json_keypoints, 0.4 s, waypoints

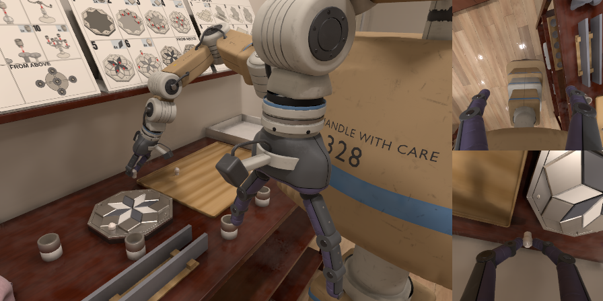R 195 -681 840, 24 -41 -88, 86 51 0, 13, tips 0 -15 146, 0 14 146. L 284 -32 1032, 0 0 -100, 0 -100 0, 126, tips 0 75 146, 0 -74 147. Base. Camera 513 140 1276, -59 -70 -40, -77 64 1
{"right": {"points": [166.1, -631.2, 945.5, 181.3, -689.4, 840.3, 209.7, -672.6, 840.3], "thumb": [0.0, -15.2, 145.7], "index": [0.0, 14.3, 146.3]}, "left": {"points": [283.8, -31.9, 1152.3, 283.7, -104.7, 1032.2, 283.7, 41.4, 1032.5], "thumb": [0.0, 74.6, 146.0], "index": [0.0, -74.1, 146.5]}, "base": [0.0, 0.0, 0.000]}

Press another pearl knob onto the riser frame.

{"right": {"points": [251.3, -605.0, 942.8, 272.2, -659.9, 837.7, 289.4, -649.7, 837.7], "thumb": [0.0, -8.9, 143.5], "index": [0.0, 4.6, 142.6]}, "left": {"points": [283.6, -31.5, 1152.2, 283.5, -104.5, 1032.1, 283.5, 41.6, 1032.3]}, "base": [0.3, -0.4, 0.001]}
